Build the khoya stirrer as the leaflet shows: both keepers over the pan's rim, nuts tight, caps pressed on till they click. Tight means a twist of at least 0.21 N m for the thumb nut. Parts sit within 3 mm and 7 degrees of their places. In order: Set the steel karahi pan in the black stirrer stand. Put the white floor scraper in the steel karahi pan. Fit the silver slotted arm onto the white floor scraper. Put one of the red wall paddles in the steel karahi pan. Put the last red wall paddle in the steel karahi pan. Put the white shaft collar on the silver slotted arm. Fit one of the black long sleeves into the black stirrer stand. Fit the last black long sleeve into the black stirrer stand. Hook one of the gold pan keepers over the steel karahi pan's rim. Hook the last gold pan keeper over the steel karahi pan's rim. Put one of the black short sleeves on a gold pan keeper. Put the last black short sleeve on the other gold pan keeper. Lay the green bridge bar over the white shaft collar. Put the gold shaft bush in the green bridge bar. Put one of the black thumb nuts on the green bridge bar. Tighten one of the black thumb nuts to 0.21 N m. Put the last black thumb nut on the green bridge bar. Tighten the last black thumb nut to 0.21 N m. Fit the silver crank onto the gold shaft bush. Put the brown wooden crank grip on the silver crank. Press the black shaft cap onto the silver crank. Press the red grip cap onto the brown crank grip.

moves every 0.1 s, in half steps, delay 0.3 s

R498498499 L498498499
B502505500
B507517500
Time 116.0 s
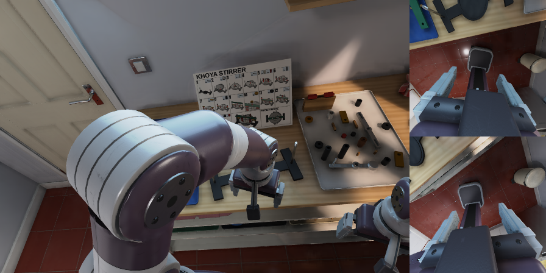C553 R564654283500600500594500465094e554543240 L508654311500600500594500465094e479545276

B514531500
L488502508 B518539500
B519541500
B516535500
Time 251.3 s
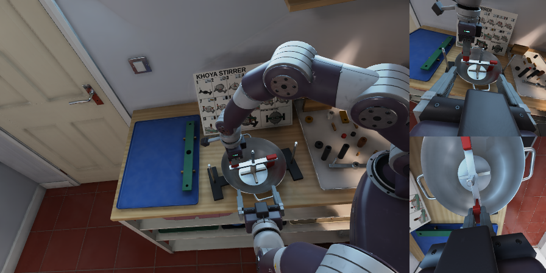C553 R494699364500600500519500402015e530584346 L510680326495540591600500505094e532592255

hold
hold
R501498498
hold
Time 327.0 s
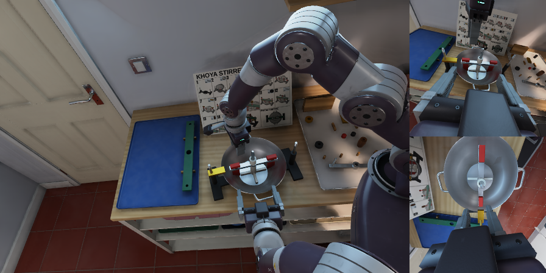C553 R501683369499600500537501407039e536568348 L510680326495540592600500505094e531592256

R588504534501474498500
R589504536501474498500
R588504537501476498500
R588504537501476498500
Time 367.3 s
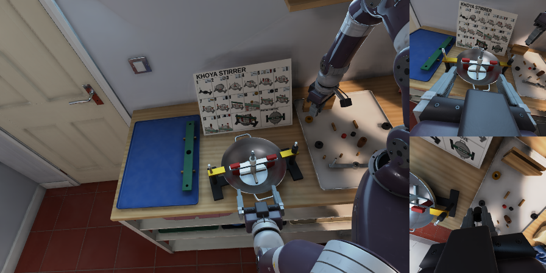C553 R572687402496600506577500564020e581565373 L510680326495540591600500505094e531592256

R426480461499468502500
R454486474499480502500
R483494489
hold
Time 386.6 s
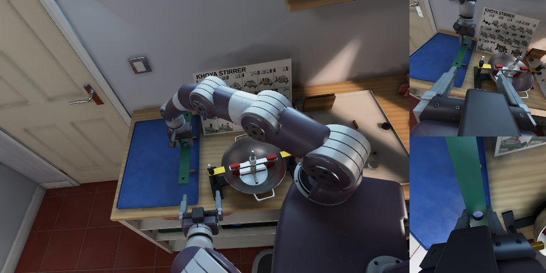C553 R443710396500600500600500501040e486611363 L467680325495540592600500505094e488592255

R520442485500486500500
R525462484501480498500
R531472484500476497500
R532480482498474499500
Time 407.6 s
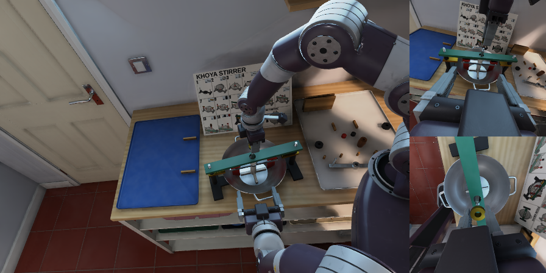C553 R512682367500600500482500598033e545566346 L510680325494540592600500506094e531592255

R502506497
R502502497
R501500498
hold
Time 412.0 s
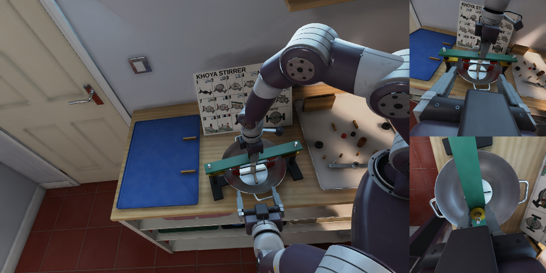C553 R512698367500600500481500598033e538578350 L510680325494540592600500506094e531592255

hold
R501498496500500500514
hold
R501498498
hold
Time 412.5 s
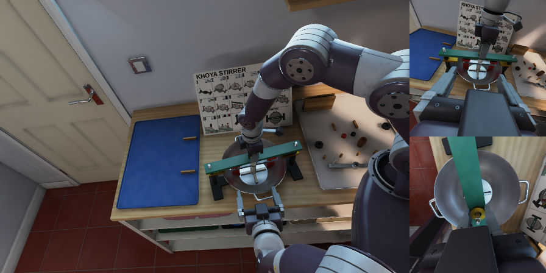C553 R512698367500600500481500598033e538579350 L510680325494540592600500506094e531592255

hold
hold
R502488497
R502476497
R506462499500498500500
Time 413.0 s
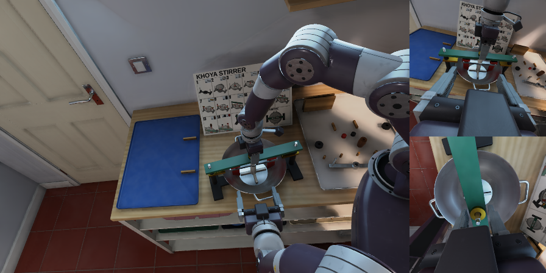C553 R512698367500600500481500598047e538579350 L510680325494540592600500506094e531592255

R512450502500496500500
R528450510500492500500
R545458518500486500503
R562474524500480500500
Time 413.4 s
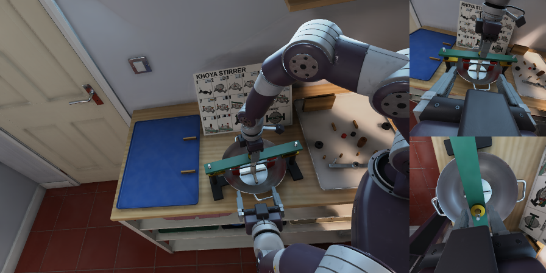C553 R512694367500600500481500598047e540575349 L510680325495540592600500506094e531592255

R576490530500476500496
R581498534501474498500
R581504534501472498500
R582512529501470498500
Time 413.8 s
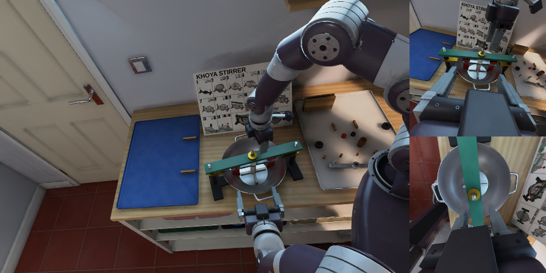C553 R520685371499600500471500596050e548567350 L510680325495540592600500506094e531592255

R581516526501470498500
R577520526501470498500
R578522524501468498500
R578522524501468498500
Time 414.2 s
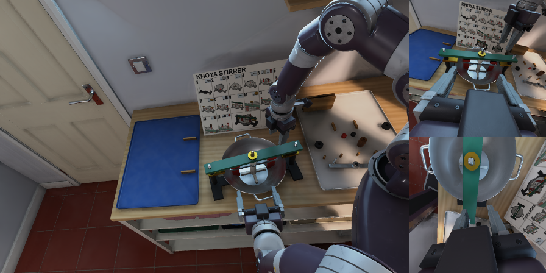C553 R537687378499600500452500588046e557566356 L510680325495540592600500506094e531592255

R581522526501468498500
R580522525501468498500
R577524523501468498500
R573530520501472498500
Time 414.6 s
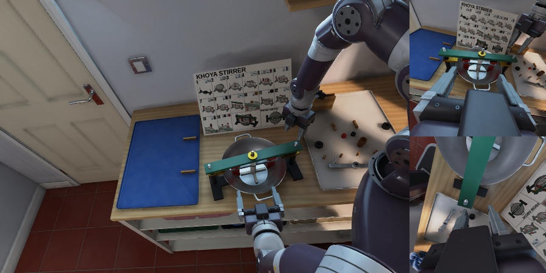C553 R554691384499600499433500574046e566569363 L510680325495540592600500506094e531592255

R565538518501476498500
R553546514501480498500
R544552509503484500500
R538556507503488500500
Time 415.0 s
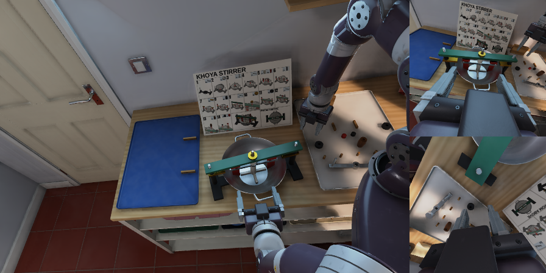C553 R569697390499600499418500557046e576573370 L510680325495540592600500506094e531592255

R533558506501488498500
R527554504501490498500
R522550502503492500500
R516542502
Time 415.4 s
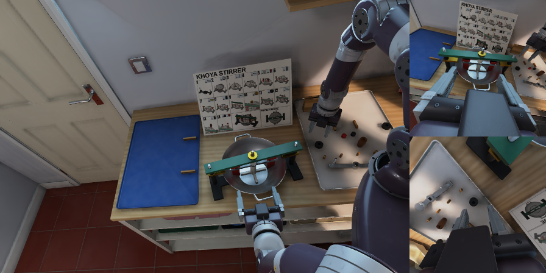C553 R579708393499600499412500547046e582583377 L510680325494540592600500506094e531592255

R510536500500498500500
R504530498
R501526498
R500522497
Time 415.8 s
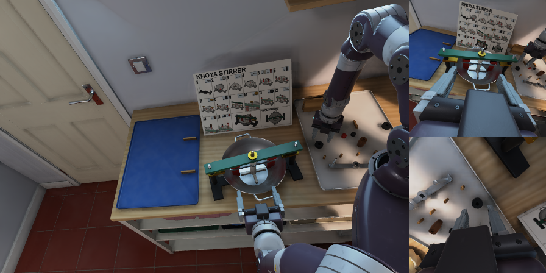C553 R584719394500600500409500542046e585593381 L510680325494540592600500506094e531592255

R500518497
R501512498
R501506498
R501502498
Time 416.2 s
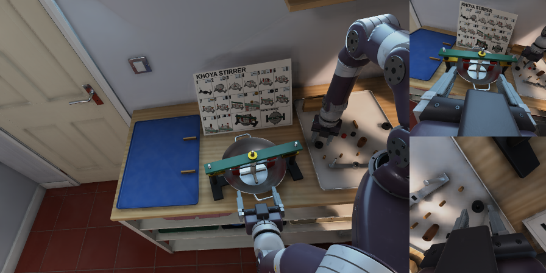C553 R584725394500600499409500541046e585599383 L510680325494540592600500506094e531592255

hold
hold
R501500498
R502502497
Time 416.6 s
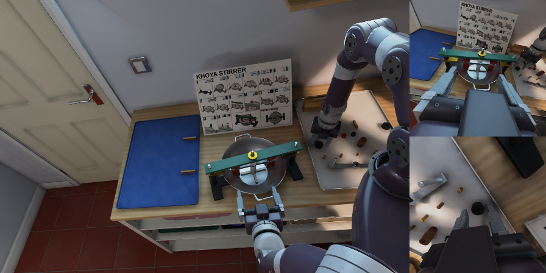C553 R584728394500600499409500541046e585601384 L510680325494540592600500506094e531592255

R502506497e503510493 Le499500502
R501510498
R501512498
R501514498
R500514497
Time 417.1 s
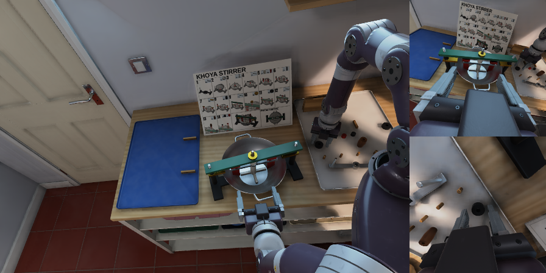C553 R584729394500600499409500541046e585602383 L510680325494540592600500506094e531592255

R498512499
R500508500
R501504498
hold
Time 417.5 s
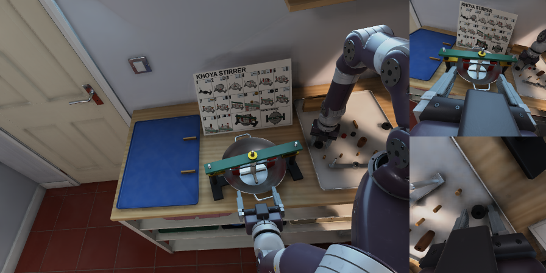C553 R584732394500600499409500541046e585606383 L510680325494540592600500506094e531592255

hold
hold
R501498498502500501460
R501498498502500501460
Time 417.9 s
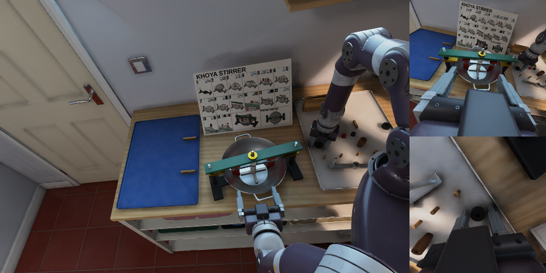C553 R584733394500600499409500541046e585607384 L510680325494540592600500506094e531592255

R501498498500500500462
hold
hold
hold
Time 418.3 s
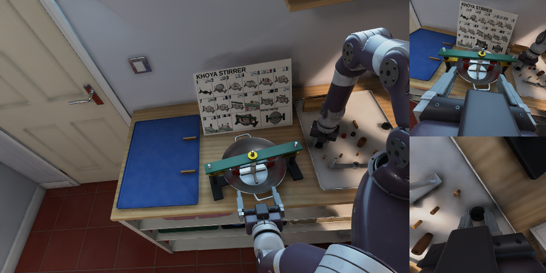C553 R584733394500600500409500541030e585607383 L510680325494540592600500506094e531592255

R500488497
R501476496
R501458496e504464483
R501444496500498500500
R497428495500496500500
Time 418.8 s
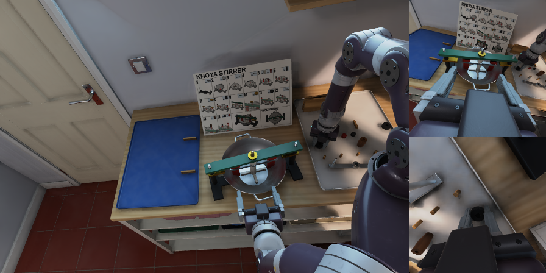C553 R584733394500600500409500541030e585606383 L510680325494540592600500506094e531592255

R493418492500492500500
R486416489500486500500
R477418484497482500500
R471422479497478500500
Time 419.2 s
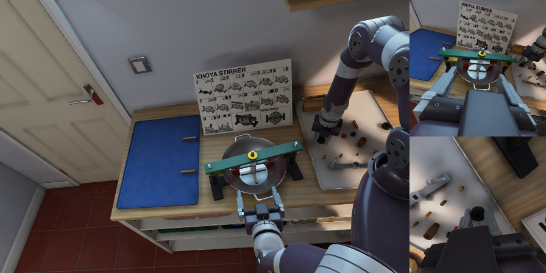C553 R584721394500600501408500540030e585596379 L510680325494540592600500506094e531592255

R467424477500474500500
R460432473500472500500
R452442467497472500500
R443452465497470500500
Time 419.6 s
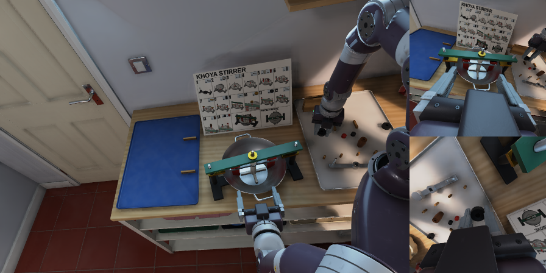C553 R579704391500600500404500528030e582580371 L510680325494540592600500506094e531592255

R436462464499468502500
R435470463499470502500
R438478463499472502500
R449486467499476502500
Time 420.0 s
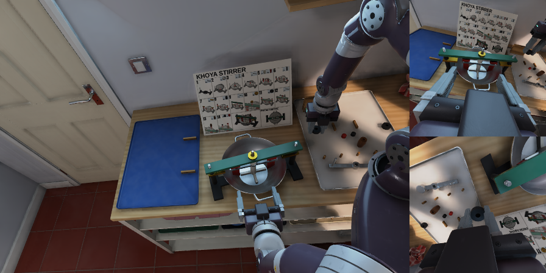C553 R570692385501600501400501507030e576569362 L510680325494540592600500506094e531592255

R460494473499482502500
R473502483499488502500
R483508489499492502500
R492512494
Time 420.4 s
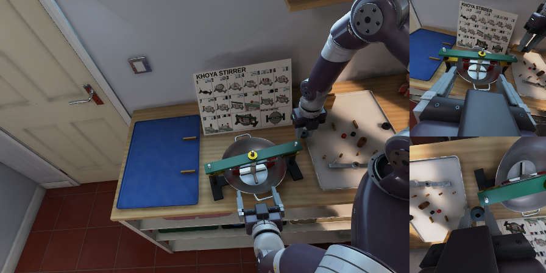C553 R557687378501600501401501487030e569565355 L510680325494540592600500506094e531592255

R498514496
R500512497
R500510497
hold
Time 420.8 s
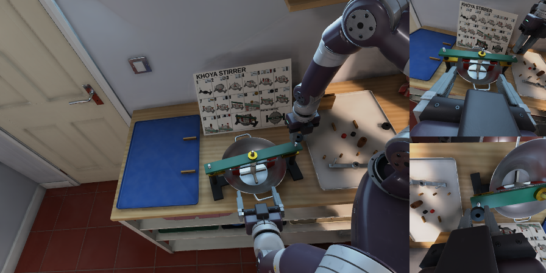C553 R552689375500600500402500481030e566566355 L510680325494540592600500506094e531592255

R502502497
hold
hold
hold
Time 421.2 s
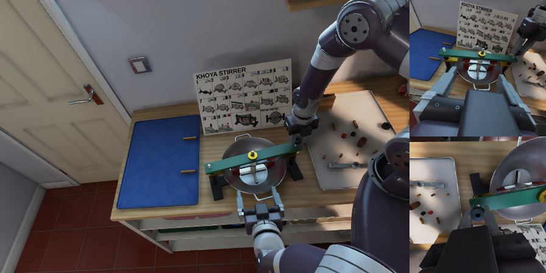C553 R552692375500600500402500481030e565568356 L510680325494540592600500506094e531592255

R500498497
R500500497
R500502497
R500502497
R500504497
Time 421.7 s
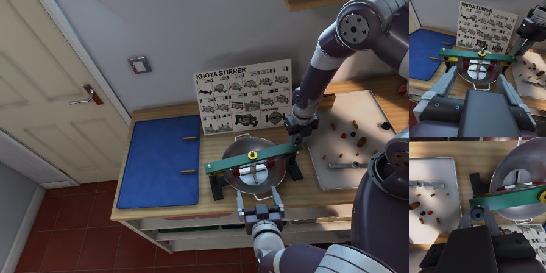C553 R552692375500600500402500481030e565568356 L510680325494540592600500506094e531592255

R501504498
R501504498
R501504496
R501504496
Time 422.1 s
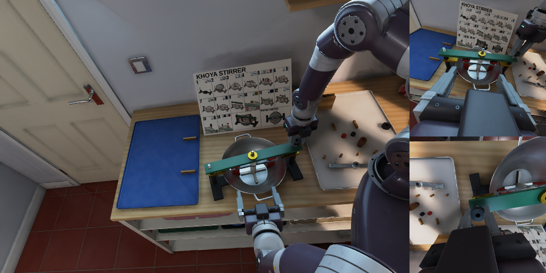C553 R552693375500600500402500481030e564569357 L510680325494540592600500506094e531592255

hold
hold
hold
R501498498
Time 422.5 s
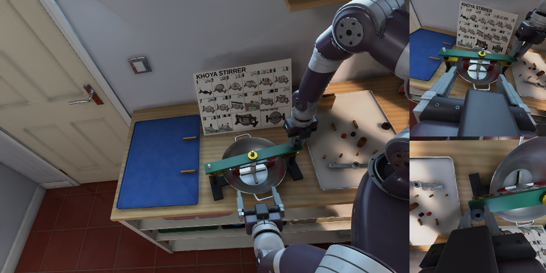C553 R552694375500600500402500481030e564570357 L510680325494540592600500506094e531592255

R501500498
R502502497
R502502497
R501504498
R501504498
hold
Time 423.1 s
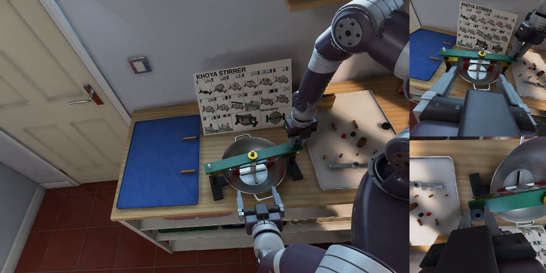C553 R552695375500600500402500481030e564571358 L510680325494540592600500506094e531592255

R501500498
hold
hold
R501500498502514501500
R501500498502532501500
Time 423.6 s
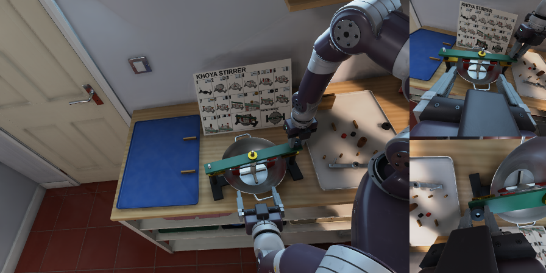C553 R552696375500600500402500481029e563572358 L510680325494540592600500506094e531592255

R501502498500550500500
R501502498500562500500
R501502498500568500500
R501500498500572500500
